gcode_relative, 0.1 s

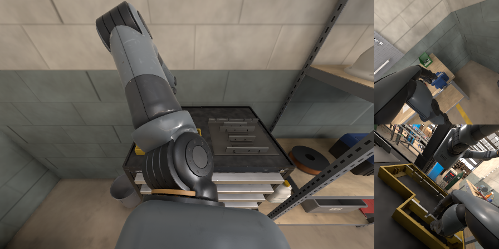R 229 -559 29, -1 14 -99, -15 98 14, 4, tips 17 37 123, 24 57 125, 6 56 125, -14 43 57. L 498 -41 337, 0 0 -100, -100 0 0, 96, tips 17 13 122, 29 -106 123, 6 -107 125, -18 -107 121. Head -85 39. Camera 58 -86 438, 7 -77 -63, -100 -9 0

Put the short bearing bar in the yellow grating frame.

T1 G91 G1 X0.0 Y0.0 Z0.0 A0.0 B0.0 C0.0 S9.0
T1 M100 (middle) 0.0 0.6 -0.9
